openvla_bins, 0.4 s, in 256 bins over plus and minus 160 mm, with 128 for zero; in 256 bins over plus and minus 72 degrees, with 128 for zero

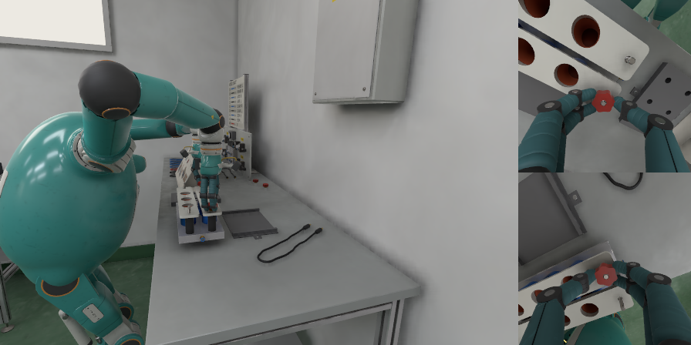R -135 91 786, -2 98 22, -8 22 -97, 21, tips 0 -19 145, 12 19 146, -12 19 146. L -214 36 1023, -1 97 23, -71 -17 68, 21, tips 0 20 145, 12 -19 146, -12 -18 146. Base. Camera 390, 2 -98 -22

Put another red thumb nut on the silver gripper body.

128 129 128 128 127 128 45 128 113 133 128 140 132 128 140 131 128 128 127 128 127 127 46 128 142 134 128 116 132 128 117 131 128 128 128
